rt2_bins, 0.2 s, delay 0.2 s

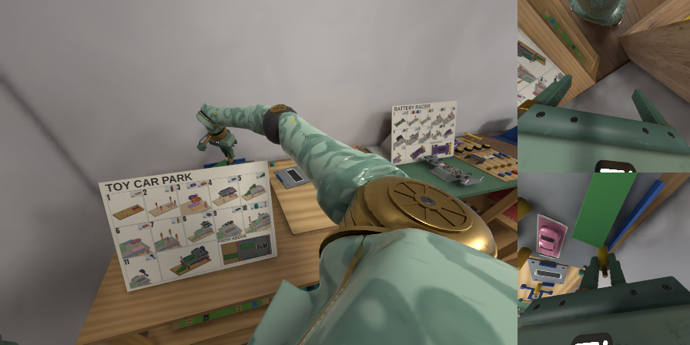R 626 -514 129, 2 -35 -94, 99 11 -1, 19. L 387 138 263, -1 -1 -100, -1 100 -1, 110. Base. Head -54 39. Camera 143 -70 543, 46 -63 -62, -81 -59 0

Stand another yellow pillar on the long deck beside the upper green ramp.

0 128 129 125 128 127 128 255 128 128 128 128 128 128 0 128 128 128 128 128
